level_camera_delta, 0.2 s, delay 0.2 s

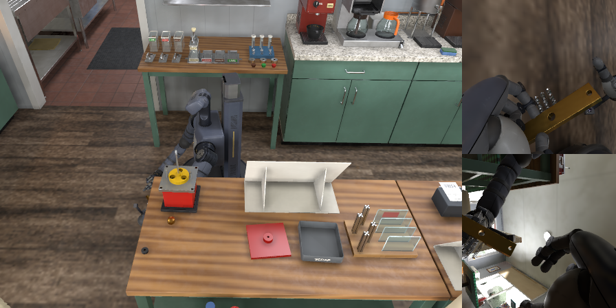R -568 1789 1709, -58 4 -81, 52 -75 -41, 45, tips 15 17 124, 24 77 125, 7 76 125, -10 40 66, -21 40 59. L -502 1835 1598, 50 15 85, 67 -69 -27, 10, tips 18 -29 107, 18 -63 108, 6 -45 63, -10 -42 56, -22 -42 51. Base. Camera 2000, 1 65 76, 100 -1 0

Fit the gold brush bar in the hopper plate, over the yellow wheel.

R523500493497500512500t500500500m500500500r500501500l500500500 L464495539515502494490t501491495i502510495m500500500r500500500l500500500 B500500500
